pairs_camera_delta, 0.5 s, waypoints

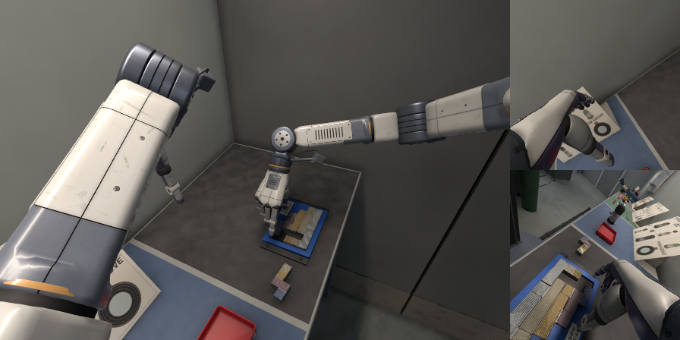R 66 138 753, 10 80 59, -45 56 -69, 64, tips 15 -7 124, 18 101 125, 5 45 89, -10 40 66, -21 39 59. L -179 31 459, 6 79 60, 89 23 -40, 96, tips 15 12 123, 21 -106 124, 4 -106 125, -13 -107 122, -28 -104 102. Base. Camera 1481, -6 -79 -60

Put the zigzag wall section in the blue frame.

R: position x=+0 y=+0 z=-3 rotation rx=+0.1 ry=+0.8 rz=+0.6 grip=-4 thumb thumb_x=+0 thumb_y=+10 thumb_z=+0 index index_x=-3 index_y=-6 index_z=-1 middle middle_x=+0 middle_y=-2 middle_z=-14 ring ring_x=+0 ring_y=+0 ring_z=+0 little little_x=+0 little_y=+0 little_z=+0 | base forward=+0 left=+0 turn_left=+0.0
